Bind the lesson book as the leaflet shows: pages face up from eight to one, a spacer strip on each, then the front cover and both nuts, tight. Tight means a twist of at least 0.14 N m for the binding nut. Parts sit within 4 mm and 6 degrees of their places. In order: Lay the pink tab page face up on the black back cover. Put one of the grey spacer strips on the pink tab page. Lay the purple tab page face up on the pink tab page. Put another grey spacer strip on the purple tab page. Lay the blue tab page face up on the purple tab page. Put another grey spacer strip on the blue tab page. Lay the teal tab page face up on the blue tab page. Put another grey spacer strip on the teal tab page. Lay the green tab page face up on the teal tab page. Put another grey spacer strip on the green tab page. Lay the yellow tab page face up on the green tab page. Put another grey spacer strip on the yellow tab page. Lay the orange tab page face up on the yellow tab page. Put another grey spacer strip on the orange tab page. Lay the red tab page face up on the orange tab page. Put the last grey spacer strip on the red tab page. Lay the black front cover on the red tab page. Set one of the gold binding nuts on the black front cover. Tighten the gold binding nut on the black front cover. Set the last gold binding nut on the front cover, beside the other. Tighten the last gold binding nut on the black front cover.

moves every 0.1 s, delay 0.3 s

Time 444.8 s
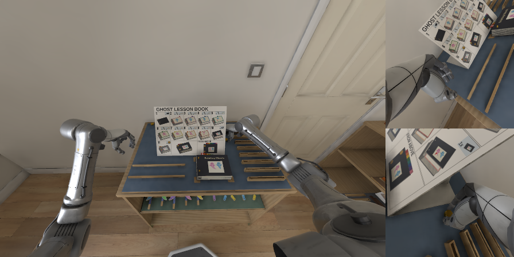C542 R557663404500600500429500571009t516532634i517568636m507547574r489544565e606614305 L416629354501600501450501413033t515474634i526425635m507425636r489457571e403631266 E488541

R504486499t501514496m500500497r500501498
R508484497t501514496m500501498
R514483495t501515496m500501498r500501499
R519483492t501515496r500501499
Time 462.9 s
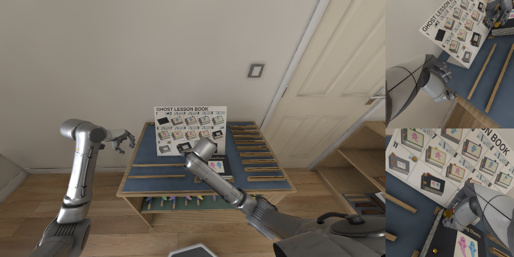C542 R508650359501600502495498600014t515529634i517572635m507547580r489544571e567643284 L416629354501600501450501413033t515474634i526425635m507425636r489457571e403631267 E488541

R501498499500467500500
R501498498500468500500
R500499499500468500500
R500499499499469501500
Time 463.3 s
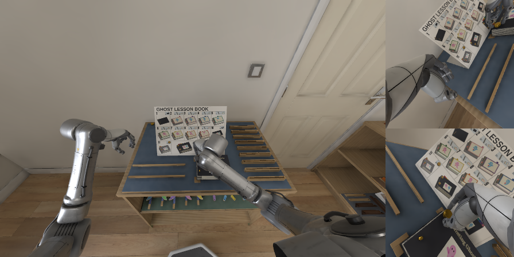C542 R509650359501600503451499587015t515529634i517572635m507547580r489544571e581639288 L416629354501600501450501413033t515474634i526425635m507425636r489457571e403631267 E488541

R500499499499470501500
R501498499499470500500
R500499499500502500500
hold
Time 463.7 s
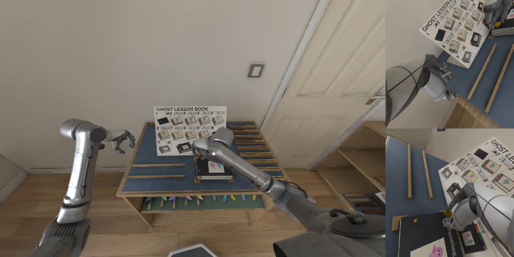C542 R509650359502600503421499561015t515529634i517572635m507547580r489544571e593631294 L416629354501600501450501413033t515474635i526425635m507425636r489457571e403631267 E488541

hold
hold
hold
R500500500500502500500t500498500i500502500e495504498
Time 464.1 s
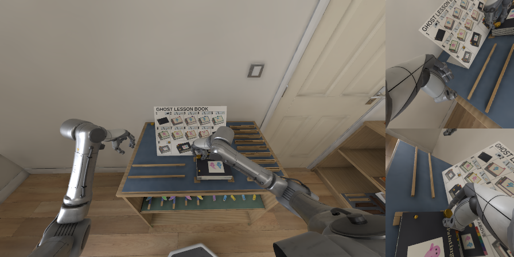C542 R509650359501600503416500554015t515529634i517572635m507547580r489544571e596628296 L416629354501600501450501413033t515474634i526425635m507425636r489457571e403631267 E488541

R500499499500504500500t499495500i499505500
R500499498500505500500t499492500i500508500
R500498499501504500500t499493500i500508500
R500499499500504500500t499495500i500505500
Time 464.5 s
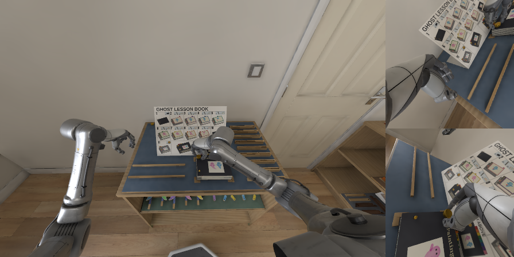C542 R509650359501600502417500556016t515528634i517574635m507547580r489544571e595629296 L416629354501600501450501413033t515474634i526425635m507425636r489457571e403631266 E488541

R500499499500504500500
R500500499500505500500
R500499499500505500500
R500499499500504500500
